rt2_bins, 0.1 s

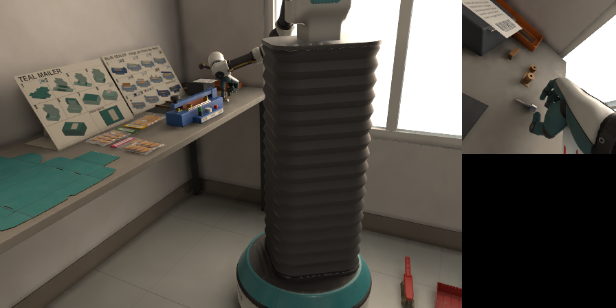R 229 -586 803, 0 1 -100, -61 -79 -1, 17, tips 17 25 106, 17 69 107, 6 43 74, -10 40 66, -21 39 60. Base. Camera 406 1292 1277, -9 -92 -38, -99 11 -5

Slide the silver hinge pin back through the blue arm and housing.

0 128 128 124 128 128 128 210 128 128 128 128 128 128 128 128 128 128 128 128 128 128 128 128 128 128
